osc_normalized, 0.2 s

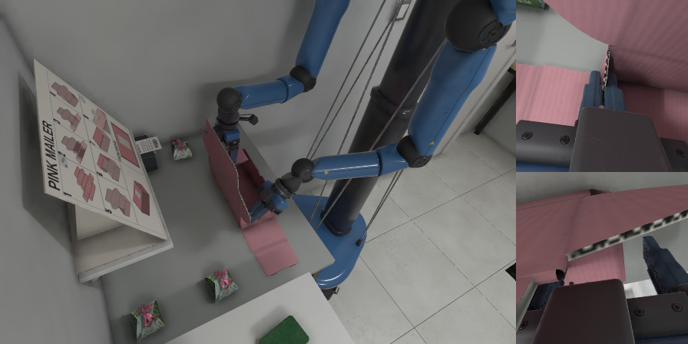R 462 -152 104, 0 -9 -100, 1 -100 9, 94. L 492 111 56, 76 0 -65, 1 -100 0, 7. Base. Camera 772 572 875, -35 -56 -75, -89 45 8

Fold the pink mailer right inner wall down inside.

[-0.003, -0.039, -0.006, 0.059, -0.001, 0.000, -0.99, 0.000, 0.000, 0.000, 0.000, 0.000, 0.000, 1.00, 0.000, 0.000, 0.000]
